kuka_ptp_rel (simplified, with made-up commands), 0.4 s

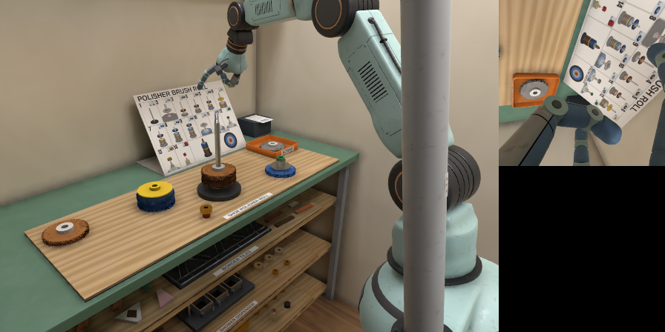R joints 12 23 65 2 54 0, 649 -139 300, 44 -10 -89, 87 -18 46, 107, tips 0 28 101, 68 39 147, -68 38 147. Torso joints 204. Base. Camera -182 671 535, 61 -68 -40, -75 -67 0

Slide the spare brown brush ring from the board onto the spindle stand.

PTP_REL {A1 -9.17, A2 -2.10, A3 2.70, A4 -3.43, A5 -0.76, A6 3.65}
SET_thumb({thumb_x 0.0, thumb_y 0.2, thumb_z 2.1})
